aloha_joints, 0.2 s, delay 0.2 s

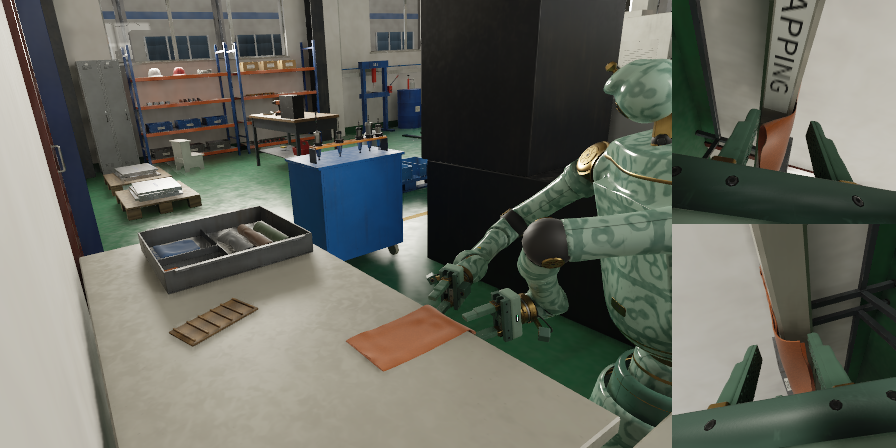R joints 50 36 -64 97 -135 3 90, 589 -26 1, 60 79 -14, -8 -11 -99, 50. L joints 100 -9 -141 104 93 -156 130, 523 68 -4, 94 31 -14, 13 4 99, 50. Torso joints 210. Base. Camera 751 964 570, 7 -94 -32, -100 -5 -7
[1.751, -0.158, -2.465, 1.814, 1.630, -2.725, 2.265, 0.45, 0.872, 0.629, -1.119, 1.693, -2.349, 0.054, 1.579, 0.45, 0.210, 0.000, 0.000, 0.000]

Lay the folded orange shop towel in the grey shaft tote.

[1.778, -0.175, -2.466, 1.834, 1.675, -2.734, 2.292, 0.45, 0.880, 0.650, -1.120, 1.723, -2.339, 0.066, 1.578, 0.45, 0.210, 0.000, 0.000, 0.000]
